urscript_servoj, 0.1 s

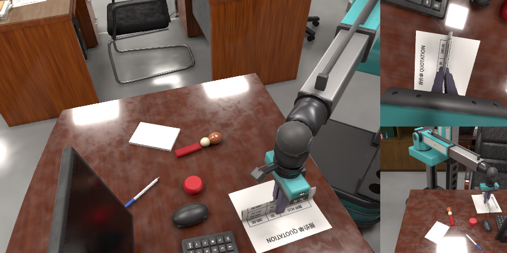R joints -87 86 264 0 -86 37, 89 782 793, 0 0 -100, 76 -64 0, 6. Torso joints 590. Camera -8 1279 1570, 42 -58 -70, -84 -53 -7
servoj([-1.5216, 1.5079, 0.264, -0.0010, -1.5056, 0.6515])
rq_move(243)
set_torso([0.590])

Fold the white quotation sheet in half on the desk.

servoj([-1.5222, 1.5180, 0.264, -0.0019, -1.5154, 0.6522])
rq_move(253)
